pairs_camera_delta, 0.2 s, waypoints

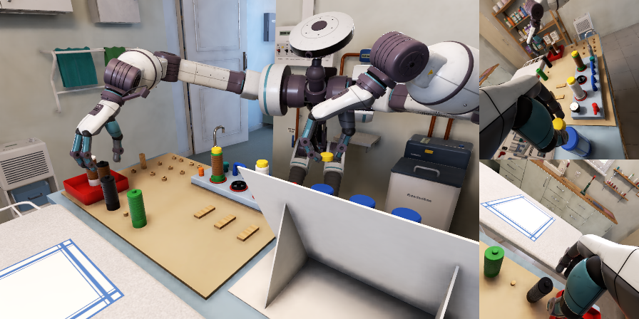R -390 3 852, 2 92 39, -62 32 -72, 54, tips 21 21 153, 30 95 155, 6 95 154. L 213 -16 720, 2 92 39, 98 5 -18, 22, tips 22 -37 153, 30 -79 154, 6 -80 154. Base. Camera 479, -2 -92 -38

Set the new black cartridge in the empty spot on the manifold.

R: position x=+9 y=+11 z=-9 rotation rx=+0.0 ry=-0.5 rz=-0.2 grip=+1 thumb thumb_x=+0 thumb_y=+0 thumb_z=+0 index index_x=+0 index_y=+0 index_z=+0 middle middle_x=+0 middle_y=+0 middle_z=+0 | L: position x=+0 y=+0 z=+0 grip=-15 thumb thumb_x=+1 thumb_y=-15 thumb_z=-4 index index_x=+0 index_y=+9 index_z=-3 middle middle_x=+1 middle_y=+6 middle_z=-3 | base forward=+0 left=+0 turn_left=+0.0
